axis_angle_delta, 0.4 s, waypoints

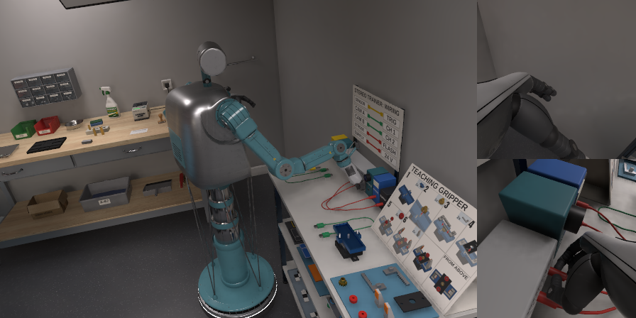R 546 -399 30, 52 16 -84, -32 -88 -36, 0, tips 15 37 105, 18 57 108, 6 45 63. L 397 362 264, 39 -60 -70, -84 -54 0, 96, tips 15 12 123, 21 -106 124, 4 -106 125. Base. Camera -475 -1414 933, 35 82 -45, 88 -45 -13

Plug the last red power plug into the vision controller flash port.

right position: -0.4 0.0 0.2; rotation: 0.42 -0.41 0.81 0.7; gripper: 0.1; thumb: 0.7 2.3 -1.6; index: 0.6 -2.4 -1.8; middle: 0.0 0.0 0.0
left position: 0.1 0.0 0.1; rotation: 0.32 0.94 -0.08 0.1
base: 0.0 0.0 0.0
